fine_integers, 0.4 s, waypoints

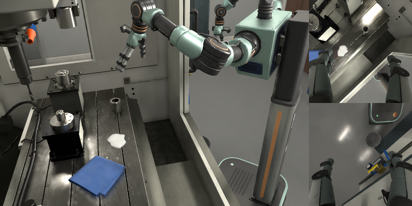R 410 -361 999, 0 0 -100, 0 100 0, 126, tips 0 -75 146, 12 74 147, -12 74 147. L 440 506 1226, 35 -1 -94, -4 -100 0, 126, tips 0 75 145, 12 -74 147, -12 -74 147. Camera -271 1345 1693, 50 -69 -53, -83 -56 -5
41040,-36130,99876,8,-31395,-20,12610,0,-7488,14559,1151,7362,14675,-1151,7362,14675,43985,50623,122570,30893,-622,5530,12610,0,7514,14544,1151,-7406,14654,-1152,-7406,14654

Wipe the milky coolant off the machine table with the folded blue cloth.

41041,-36120,99864,7,-31405,-11,12610,0,-7487,14559,1151,7360,14675,-1152,7360,14675,46061,65271,124393,31018,-232,8332,12610,0,7515,14544,1151,-7409,14653,-1152,-7409,14653
